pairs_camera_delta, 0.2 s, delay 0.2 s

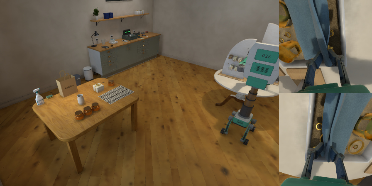R 2251 -118 3063, 12 78 62, 66 -53 53, 11. L 2103 -192 3183, 12 77 63, -66 54 -52, 14. Base. Camera 2291, -1 -85 -52

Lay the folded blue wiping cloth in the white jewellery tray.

R: position x=-2 y=-2 z=-5 rotation rx=-0.1 ry=+0.2 rz=-0.4 grip=+36 | L: position x=-2 y=-3 z=-3 rotation rx=-0.1 ry=+0.0 rz=+0.2 grip=+22
